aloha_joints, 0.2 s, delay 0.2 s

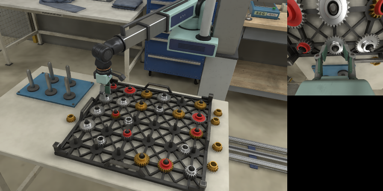R joints -64 84 124 136 0 -84 64, 363 645 46, 0 0 -100, 0 100 0, 47. Torso joints 655. Base. Camera -51 1482 736, 20 -77 -60, -96 -28 4
[-1.119, 1.471, 0.124, 0.136, 0.000, -1.471, 1.119, 0.49, 0.655, 0.000, 0.000, 0.000]

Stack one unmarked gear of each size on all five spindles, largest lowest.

[-1.119, 1.470, 0.124, 0.136, 0.000, -1.470, 1.119, 0.17, 0.655, 0.000, 0.000, 0.000]
